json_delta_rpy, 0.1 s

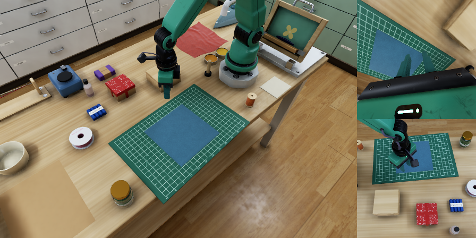R 294 232 102, 0 0 -100, 4 -100 0, 30. Camera 208 839 718, 4 -62 -79, -100 -8 1

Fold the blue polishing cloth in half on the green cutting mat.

{"arm": {"position": {"x": -10.3, "y": -5.0, "z": -14.1}}}
